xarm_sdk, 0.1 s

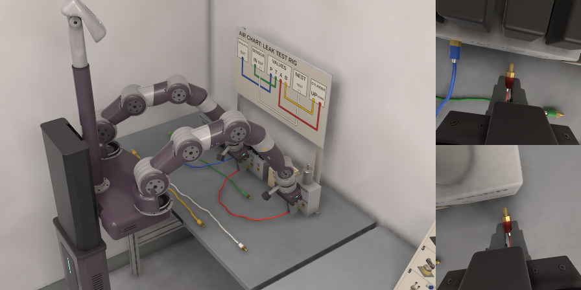R 562 -331 47, 25 0 -97, 0 -100 0, 13. L 564 -12 49, 26 0 -97, 1 -100 1, 13. Base. Camera -612 -1555 1438, 47 69 -55, 83 -56 0
right.set_servo_cartesian([562.3, -331.2, 47.4, 179.9, -14.7, 0.1])
right.set_gripper_position(116)
left.set_servo_cartesian([563.9, -11.6, 48.9, 179.7, -15.1, 0.4])
left.set_gripper_position(118)
base.move(0.0, 0.0, 0.0)

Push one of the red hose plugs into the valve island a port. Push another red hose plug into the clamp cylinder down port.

right.set_servo_cartesian([565.1, -331.0, 47.1, 179.6, -15.1, 0.2])
right.set_gripper_position(0)
left.set_servo_cartesian([566.0, -10.9, 47.9, 179.7, -15.1, 0.4])
left.set_gripper_position(0)
base.move(-0.1, 0.0, 0.0)
